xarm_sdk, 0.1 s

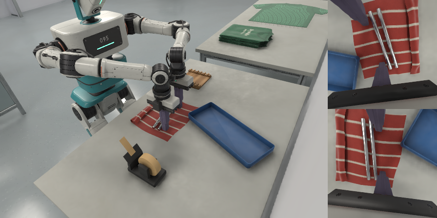R 577 -62 15, 0 0 -100, 99 11 0, 0. L 528 89 15, 0 0 -100, -99 -11 0, 0. Base. Camera 1065 -519 659, -57 53 -63, 73 68 -8
right.set_servo_cartesian([577.2, -61.6, 15.3, 179.9, 0.0, 96.1])
right.set_gripper_position(0)
left.set_servo_cartesian([527.8, 88.7, 14.9, -179.8, 0.1, -83.7])
left.set_gripper_position(0)
base.move(0.0, 0.0, 0.0)

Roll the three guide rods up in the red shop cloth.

right.set_servo_cartesian([576.3, -62.1, 15.1, 179.9, 0.0, 96.0])
left.set_servo_cartesian([527.8, 88.8, 15.1, -179.8, 0.1, -83.7])
base.move(-0.1, 0.0, 0.0)
